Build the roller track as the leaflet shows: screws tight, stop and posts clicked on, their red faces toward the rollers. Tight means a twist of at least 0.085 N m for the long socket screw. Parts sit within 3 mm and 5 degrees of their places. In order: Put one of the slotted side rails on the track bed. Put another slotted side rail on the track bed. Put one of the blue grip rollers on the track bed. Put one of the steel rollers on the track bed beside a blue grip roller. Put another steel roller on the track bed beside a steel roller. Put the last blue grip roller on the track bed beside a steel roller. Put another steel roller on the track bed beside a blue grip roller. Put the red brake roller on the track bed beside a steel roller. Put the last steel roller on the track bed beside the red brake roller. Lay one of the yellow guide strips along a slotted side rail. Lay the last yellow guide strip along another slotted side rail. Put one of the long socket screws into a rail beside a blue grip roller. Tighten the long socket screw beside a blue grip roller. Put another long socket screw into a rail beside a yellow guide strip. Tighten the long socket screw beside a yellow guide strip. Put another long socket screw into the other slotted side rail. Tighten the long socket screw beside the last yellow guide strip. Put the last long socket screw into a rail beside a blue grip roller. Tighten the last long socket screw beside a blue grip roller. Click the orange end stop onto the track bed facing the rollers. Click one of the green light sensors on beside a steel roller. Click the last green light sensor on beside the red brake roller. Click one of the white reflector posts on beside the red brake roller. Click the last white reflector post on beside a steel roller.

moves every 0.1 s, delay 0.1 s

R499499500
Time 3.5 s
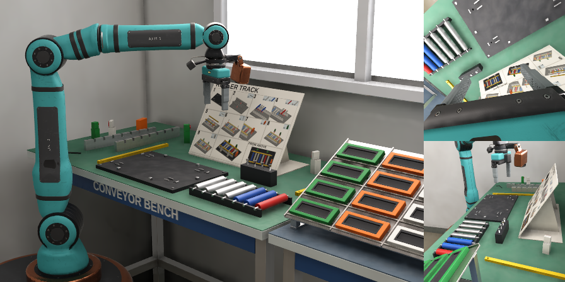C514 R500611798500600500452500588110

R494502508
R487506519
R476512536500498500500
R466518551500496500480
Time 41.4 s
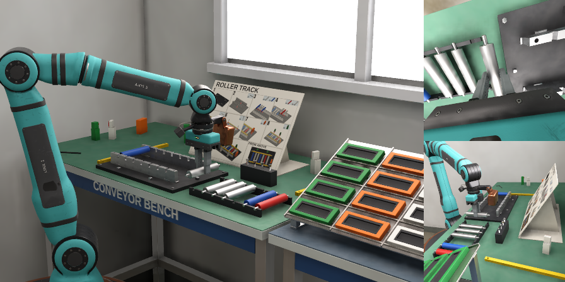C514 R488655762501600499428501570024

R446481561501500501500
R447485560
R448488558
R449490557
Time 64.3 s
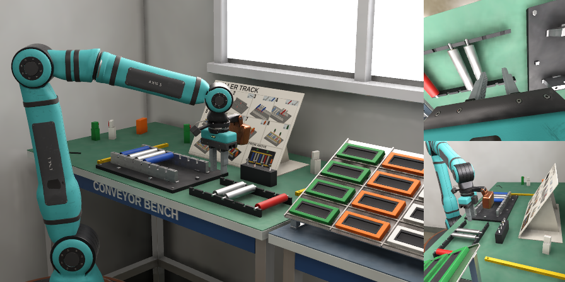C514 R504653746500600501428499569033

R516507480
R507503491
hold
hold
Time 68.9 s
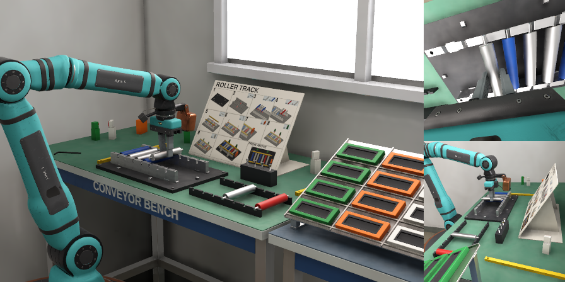C514 R458654799500600500428500570024

R499508499
R499506500
hold
hold
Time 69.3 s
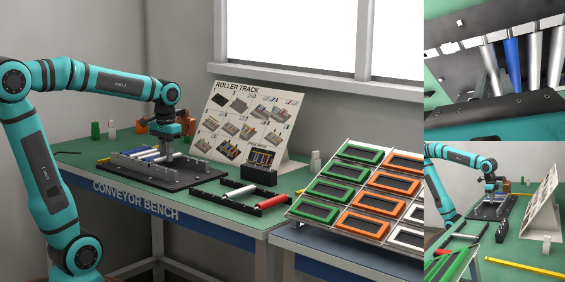C514 R458658799500600500429500570024

hold
hold
R499501499
R499504499
hold
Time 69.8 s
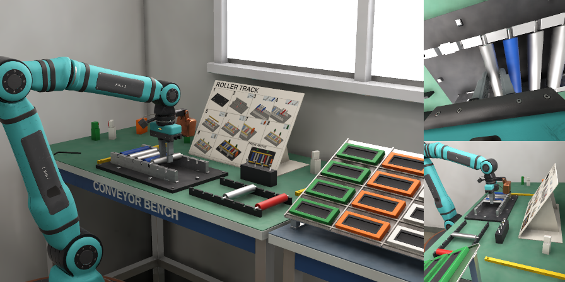C514 R458658799500600500428500570024

R499502500500500500510
R499500500500500500509
hold
hold
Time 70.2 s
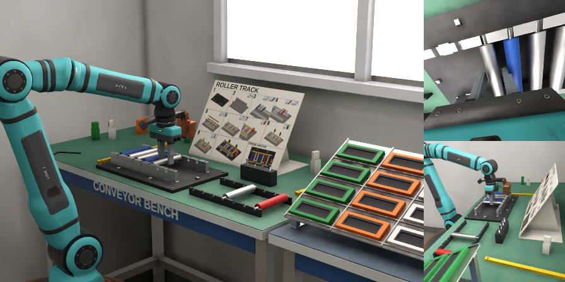C514 R458660799500600500428500570033

hold
hold
R499487499
R501476497
R508468490
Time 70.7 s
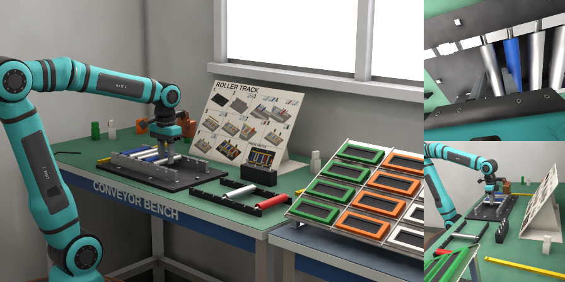C514 R458658799500600500428500570033

R518469479
R531475465
R541482453
R548489445
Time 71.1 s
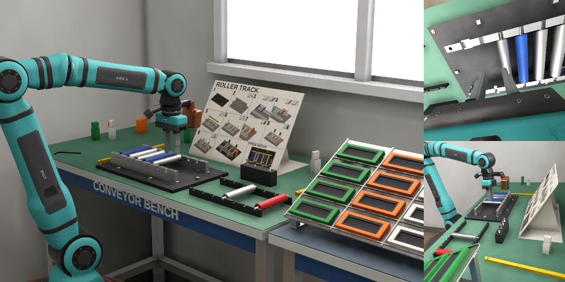C514 R465648791500600501428499570033

R552493441
R553495439
R554497438
R553499438
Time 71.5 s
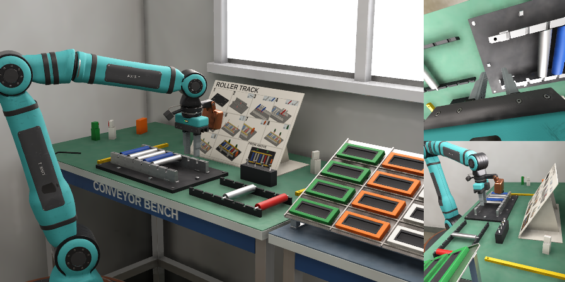C514 R483646772499600501429499570033

R554501438499499499500
R553503438
R554503438
R553505438
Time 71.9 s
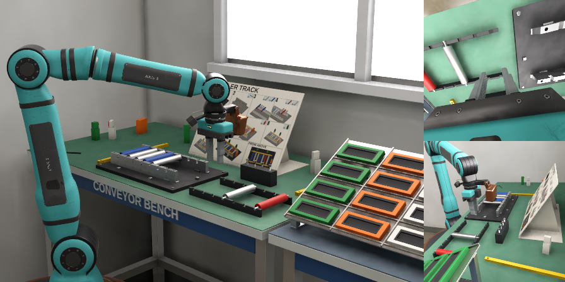C514 R502646752499600501428499569033

R554506438
R553508438
R553509439
R552511441
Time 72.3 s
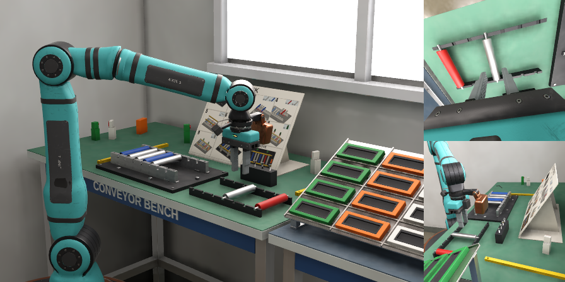C514 R521648731500600501428499569033

R550512443
R541514453
R530513464
R517509480
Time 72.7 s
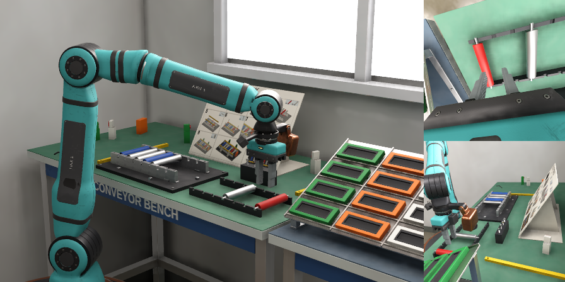C514 R537653713499600501428499569033

hold
hold
R499499500
hold
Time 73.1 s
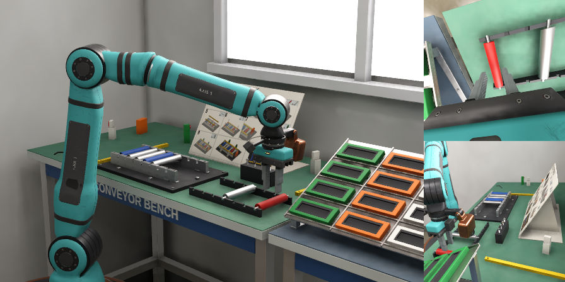C514 R541655710500600501428499569033

R499500500
R499509500
R498519501
R498527501
R499527501
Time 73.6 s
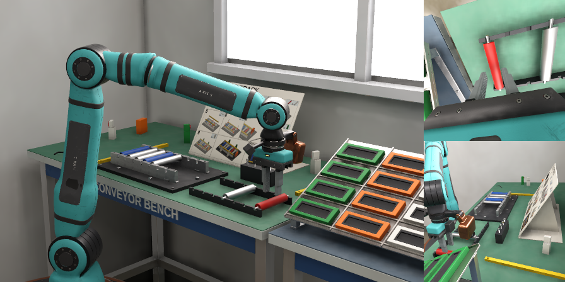C514 R541658709500600500428500569033

R499519501
hold
hold
hold
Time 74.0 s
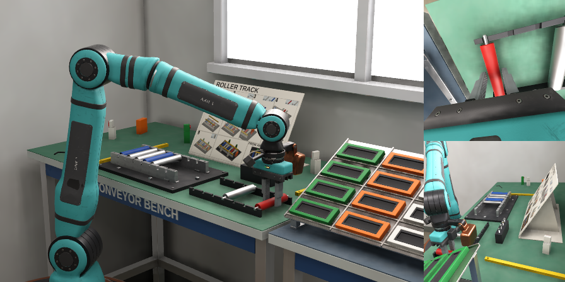C514 R541665710500600500428500569033

R499499500500500499467
hold
hold
hold
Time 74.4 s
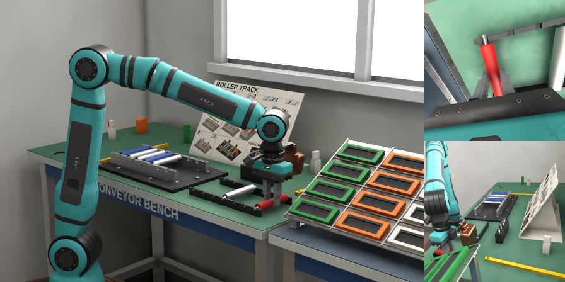C514 R541665710500600500428500569024

hold
R499499500500500500500
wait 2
R497488502
R493477506
R482469519
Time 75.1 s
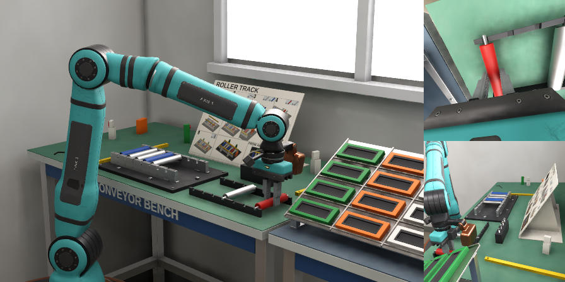C514 R540664710500600500428500569024

R470468533
R458473547
R451478554
R448483558
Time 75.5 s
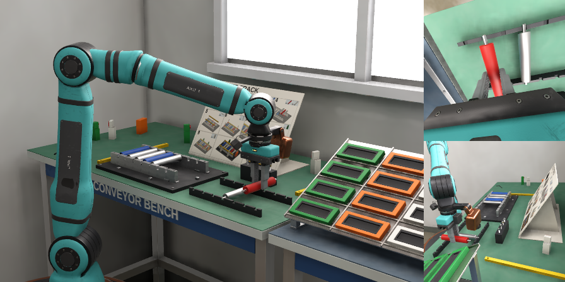C514 R530654721501600500428501569024

R447486559
R447489559
R446491560
R446492560
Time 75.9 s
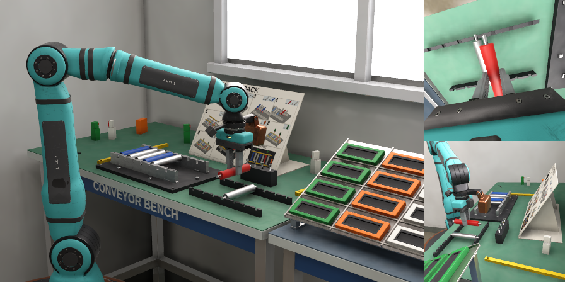C514 R512650741501600499428501569024

R446493560
R446495560
R446497560
R447499560
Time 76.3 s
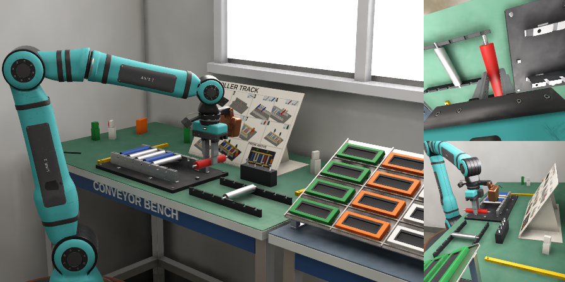C514 R494648761501600499428501569024

R447501559
R448503558
R450505555
R459509545
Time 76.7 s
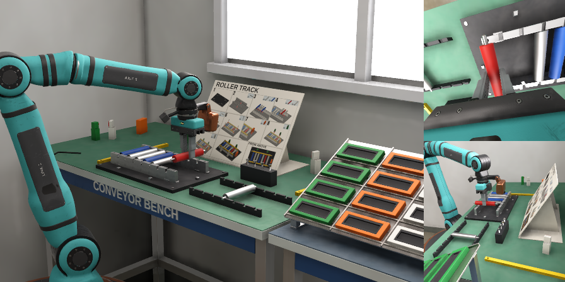C514 R475649781501600499428501569024

R470511532501501501500
R484509518
hold
R498500502
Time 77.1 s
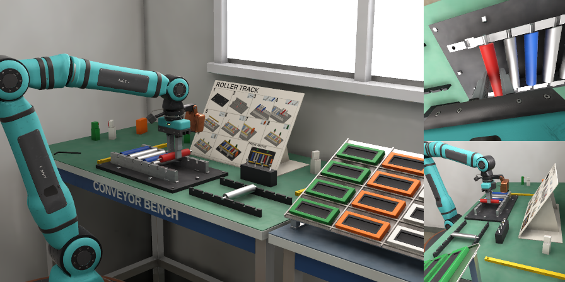C514 R466652791500600499428501570024

hold
hold
R499504500
R499509500
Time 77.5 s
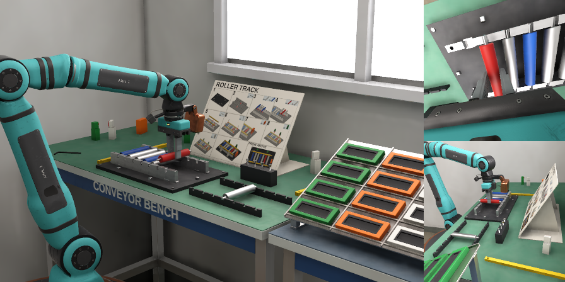C514 R466653791500600500429500570024

R499512500
R499511499
R499508499
R500506500
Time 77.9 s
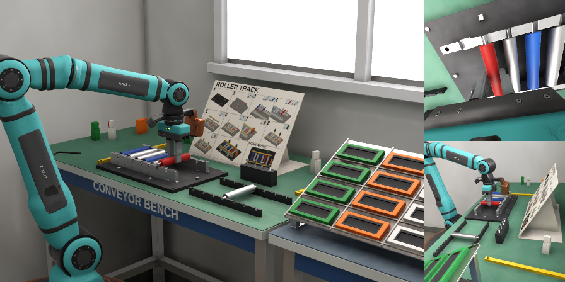C514 R465657791500600500429500570024

R500503500
hold
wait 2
R500499499
hold
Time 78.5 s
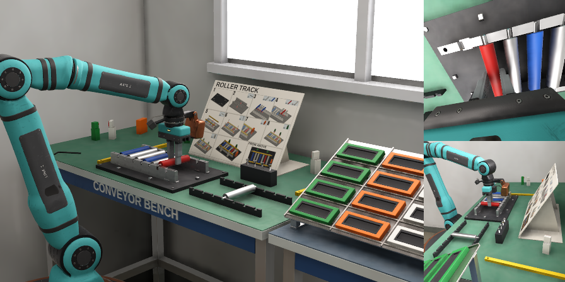C514 R465658791499600499429500570024

R500500499
R499500500
hold
hold
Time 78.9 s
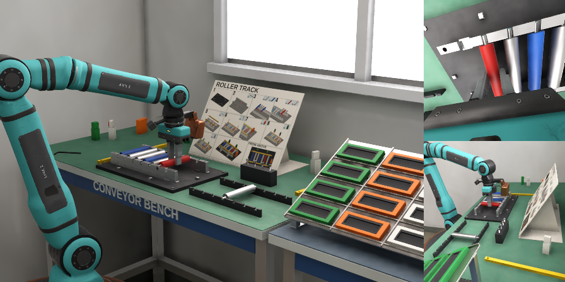C514 R466658791500600500428500570024

hold
R499501499
R499504500
R499504500
R499503500500500500510
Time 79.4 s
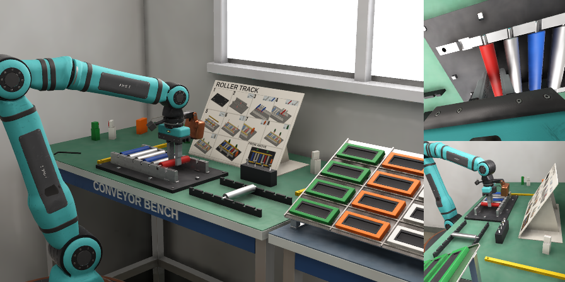C514 R466659791500600500428500570024

R499500500500500500509
hold
hold
hold
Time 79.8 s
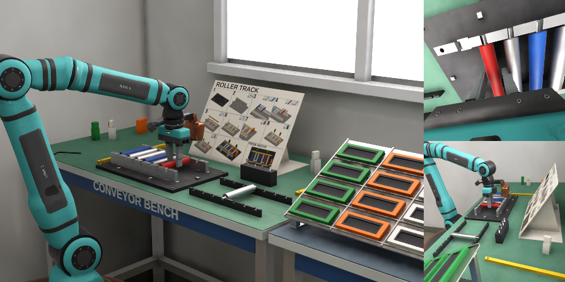C514 R466660791500600500428500570033

hold
R499488499
R501476497
R507467490
R516466480
